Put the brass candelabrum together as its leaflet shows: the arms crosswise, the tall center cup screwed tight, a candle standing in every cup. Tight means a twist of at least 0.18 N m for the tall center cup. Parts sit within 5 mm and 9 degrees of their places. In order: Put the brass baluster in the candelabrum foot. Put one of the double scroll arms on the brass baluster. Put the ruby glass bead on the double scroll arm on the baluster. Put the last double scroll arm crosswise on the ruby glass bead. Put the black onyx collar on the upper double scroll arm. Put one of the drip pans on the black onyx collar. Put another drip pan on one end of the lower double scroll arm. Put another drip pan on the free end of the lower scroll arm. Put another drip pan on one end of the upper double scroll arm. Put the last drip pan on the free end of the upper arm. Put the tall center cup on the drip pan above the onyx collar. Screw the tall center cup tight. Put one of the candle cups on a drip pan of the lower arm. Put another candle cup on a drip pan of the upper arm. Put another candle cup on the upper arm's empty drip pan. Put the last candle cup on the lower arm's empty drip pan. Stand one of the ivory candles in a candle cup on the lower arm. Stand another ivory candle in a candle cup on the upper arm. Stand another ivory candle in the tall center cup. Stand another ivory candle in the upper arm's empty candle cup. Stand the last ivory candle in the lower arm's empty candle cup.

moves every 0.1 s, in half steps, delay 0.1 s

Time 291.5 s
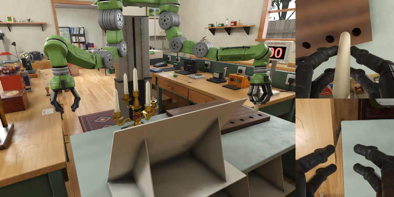C520 R413573430500600501589500546029t518477647i518522647m482522647r482478647e437531500 L643585472503597475599500512013t519513647i518484647m482494643r482506643e581525537

L387476491
L391476489501502503500
L396478489
L394478488501502503500
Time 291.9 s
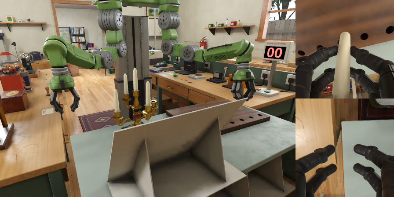C520 R412573430500600501589500546029t518477647i518522647m482522647r482478647e437531500 L619579470503597475599499511013t519513647i518484647m482494643r482506643e566529542

L389478489501504503500
L387478491
L392478492
L392478492501502503500
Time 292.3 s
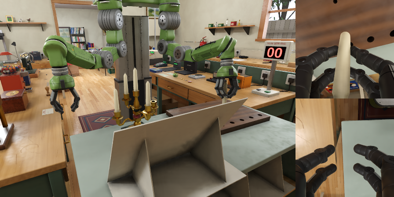C520 R412573430500600501589500546029t518477647i518522647m482522647r482478647e437531500 L597574468503597475600500509013t519513647i518484647m482494643r482506643e554530547

L392476492
L393478490501502503500
Re499494497 L393478490e470502501
L390478491501504503500e471504500
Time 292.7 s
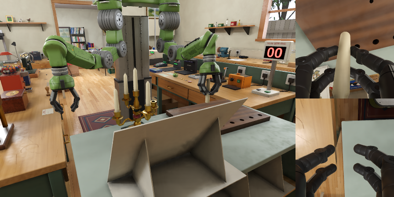C520 R412573430500600501589500546029t518477647i518522647m482522647r482478647e437531500 L574569466502597475600500508013t519513647i518484647m482494643r482506643e545529550

L390476491
L391474489
L391474489
L390474491499502502500
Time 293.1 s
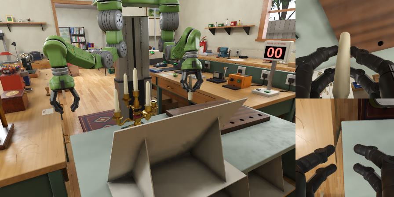C520 R412573430500600501589500546029t518477647i518522647m482522647r482478647e437531500 L551564463502597476600500507013t519513647i518484647m482494643r482506643e539529551

L390476491
L393476490501504503500
L397478491
L408488493
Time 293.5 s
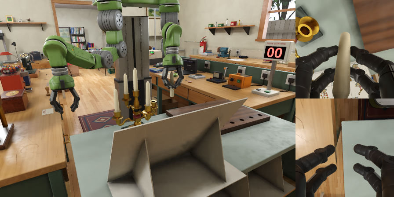C520 R412573430500600501589500546029t518477647i518522647m482522647r482478647e437531500 L527558460501597475600500506013t519513647i518484647m482494643r482506643e533525548

L421500495
L450520499
L479534503499502502500
L495526504
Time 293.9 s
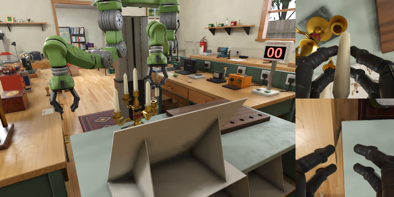C520 R412573430500600501589500546029t518477647i518522647m482522647r482478647e437531500 L511558459501597476600500505013t519513647i518484647m482494643r482506643e528523545

hold
hold
hold
hold
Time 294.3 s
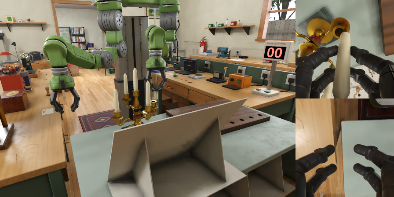C520 R412573430500600501589500546029t518477647i518522647m482522647r482478647e437531500 L510561459500597475600501504013t519513647i518484647m482494643r482506643e528525546

L501502503
L502502504
hold
hold
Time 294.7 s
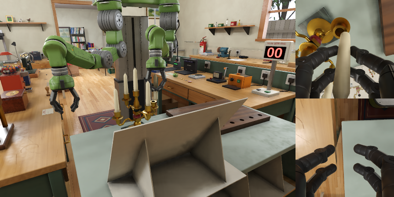C520 R412573430500600501589500546029t518477647i518522647m482522647r482478647e437531500 L510561459500597475600501504013t519513647i518484647m482494643r482506643e528525546

hold
L488508504
L478514504499500502500
L483516503
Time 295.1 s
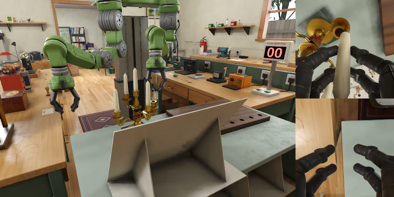C520 R412573430500600501589500546029t518477647i518522647m482522647r482478647e437531500 L509562459500597475600501504013t519513647i518484647m482494643r482506643e527525546

L493516503
L499516502
L501516503
L501510503
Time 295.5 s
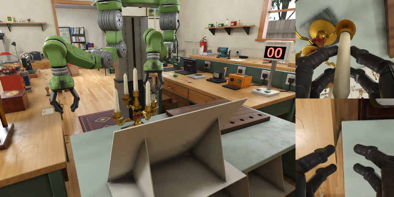C520 R412573430500600501589500546029t518477647i518522647m482522647r482478647e437531500 L507565459499597475600502504013t519513647i518484647m482494643r482506643e527526546

hold
hold
L501512503e500490500
L501524503
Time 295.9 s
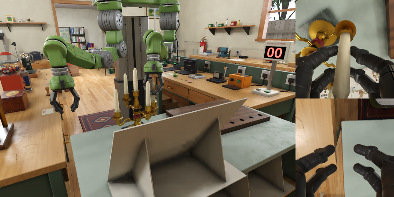C520 R412573430500600501589500546029t518477647i518522647m482522647r482478647e437531500 L507566459499597475600502504013t519513647i518484647m482494643r482506643e527527546

L501526503
L502520504t500492497i500514494m500505498r500495498
L502510501t500497499i500505498m500502499r500498499
Lt500501500i500499500m500499500r500501500
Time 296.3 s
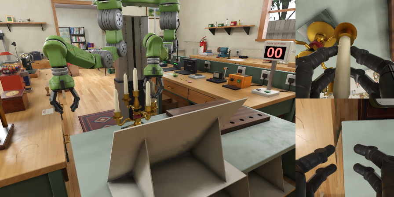C520 R412573430500600501589500546029t518477647i518522647m482522647r482478647e437531500 L507570459499597475600502504013t519513647i518485647m482494643r482506643e527527547

L501508503t500501500i500499500m500499500
Lt500502500i500498500m500498500r500502500
Lt500502500i500498500m500498500r500503500
Lt500506500i500494500m500493501r500507501
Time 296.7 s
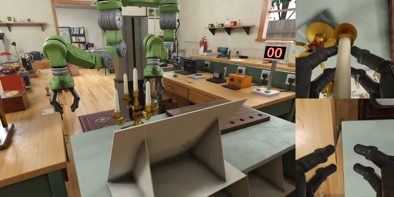C520 R412573430500600501589500546029t518477647i518522647m482522647r482478647e437531500 L507571459499597475600502504017t519515647i518482647m482492644r482508644e527528547

Lt500509500i500491500m500486502r500513502
Li500494500m500486502r500513502
Lr500510502
Lm500494501r500506501
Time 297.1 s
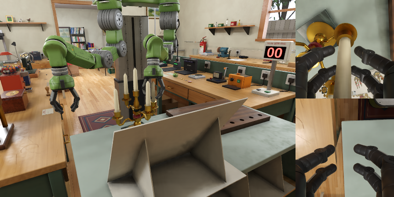C520 R412573430500600501589500546029t518477647i518522647m482522647r482478647e437531500 L507571459499597475600502504032t519524647i518475647m482481646r482519645e527528547

hold
hold
hold
L500496517
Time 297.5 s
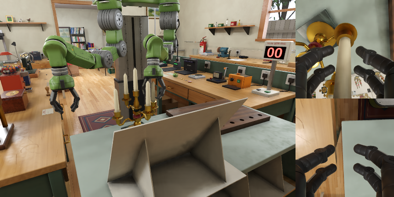C520 R412573430500600501589500546029t518477647i518522647m482522647r482478647e437531500 L507571459499597475600502504034t519525647i518475647m482475646r482524646e527528547

Re499494497 L499490533e502512518
L499486548
L499484558
L498480564
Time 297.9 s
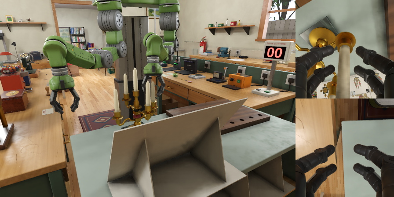C520 R412573430500600501589500546029t518477647i518522647m482522647r482478647e437531500 L506569466499597474600502504034t519525647i518475647m482475646r482524646e528530552

L499482565
L519492550
L542506531
L567516529
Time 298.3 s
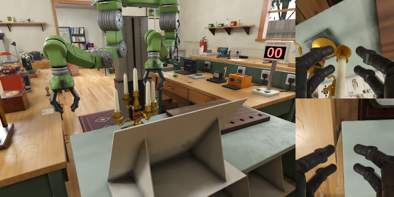C520 R412573430500600501589500546029t518477647i518522647m482522647r482478647e437531500 L509566477499597474600502504034t519525647i518475647m482475646r482524646e531529562

L584522536
L591522540
L588518541
L571514531
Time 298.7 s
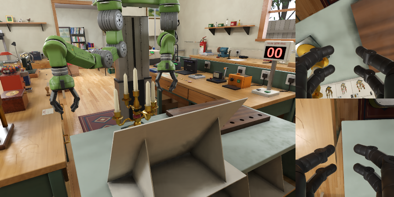C520 R412573430500600501589500546029t518477647i518522647m482522647r482478647e437531500 L526569484499597475600503504034t519525647i518475647m482475646r482524646e535532572

L549512521
L527508511
hold
L501504503
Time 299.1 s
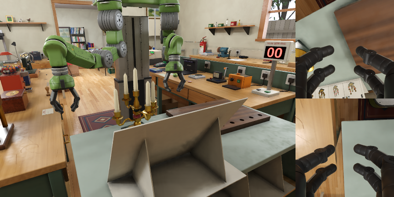C520 R412573430500600501589500546029t518477647i518522647m482522647r482478647e437531500 L535571487499597475600502504034t519525647i518475647m482475646r482524646e535533577

hold
hold
hold
hold
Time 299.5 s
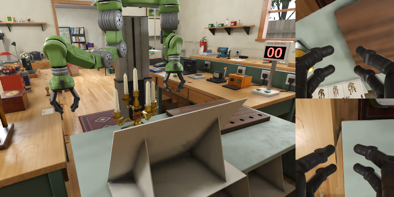C520 R412573430500600501589500546029t518477647i518522647m482522647r482478647e437531500 L535571487499597475600502504034t519525647i518475647m482475646r482524646e535533577

hold
hold
hold
hold
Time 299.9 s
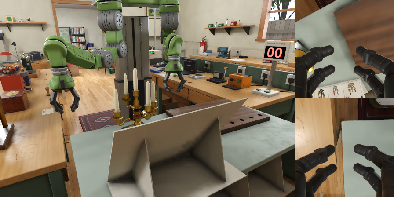C520 R412573430500600501589500546029t518477647i518522647m482522647r482478647e437531500 L535571487499597475600502504034t519525647i518475647m482475646r482524646e535533577

hold
hold
hold
hold
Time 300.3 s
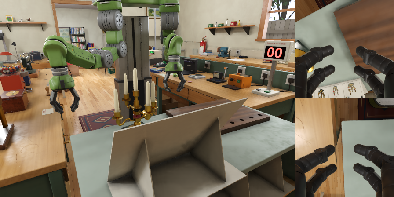C520 R412573430500600501589500546029t518477647i518522647m482522647r482478647e437531500 L535571487499597475600502504034t519525647i518475647m482475646r482524646e535533577

done
